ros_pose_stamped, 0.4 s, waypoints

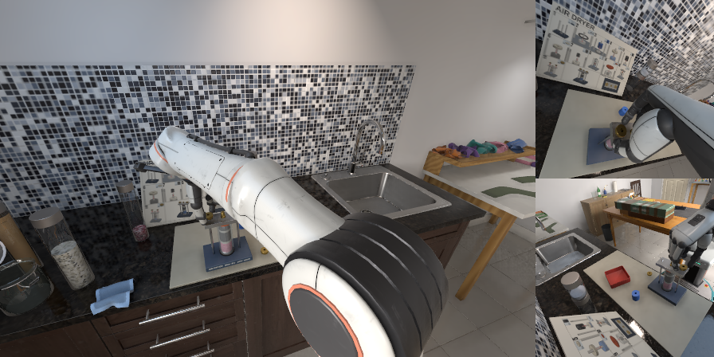R 629 190 199, 0 1 -100, 91 -41 -1, 21, tips 21 36 177, 21 96 178, 9 61 105, -14 57 94, -30 56 85. Camera 30 136 618, 86 -20 -46, -23 -97 0
pose: {position: {x: 0.6292, y: 0.1895, z: 0.1985}, orientation: {x: -0.840, y: -0.542, z: -0.004, w: 0.006}}
gripper: {position: 0.0214}
thumb: {thumb_x: 0.0214, thumb_y: 0.0362, thumb_z: 0.1768}
index: {index_x: 0.0215, index_y: 0.0963, index_z: 0.1782}
middle: {middle_x: 0.0087, middle_y: 0.0615, middle_z: 0.1050}
ring: {ring_x: -0.0137, ring_y: 0.0572, ring_z: 0.0940}
little: {little_x: -0.0300, little_y: 0.0558, little_z: 0.0850}

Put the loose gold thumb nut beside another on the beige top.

pose: {position: {x: 0.6291, y: 0.1901, z: 0.1986}, orientation: {x: -0.967, y: -0.253, z: 0.003, w: -0.002}}
gripper: {position: 0.0211}
thumb: {thumb_x: 0.0215, thumb_y: 0.0361, thumb_z: 0.1768}
index: {index_x: 0.0212, index_y: 0.0956, index_z: 0.1781}
middle: {middle_x: 0.0083, middle_y: 0.0614, middle_z: 0.1052}
ring: {ring_x: -0.0138, ring_y: 0.0577, ring_z: 0.0935}
little: {little_x: -0.0306, little_y: 0.0558, little_z: 0.0847}
